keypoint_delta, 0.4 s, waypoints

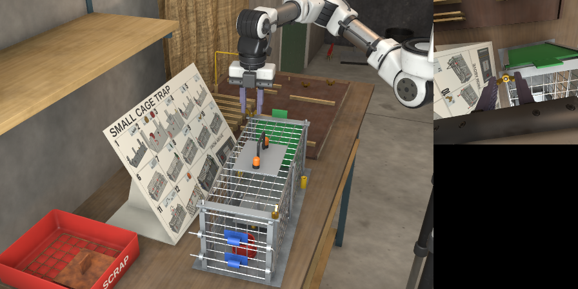R 79 550 1112, 0 100 0, 97 0 -26, 31. Base. Camera 732, -1 51 86, 100 2 0

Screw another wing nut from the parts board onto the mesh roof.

R499500500542499504461499495 B500500500
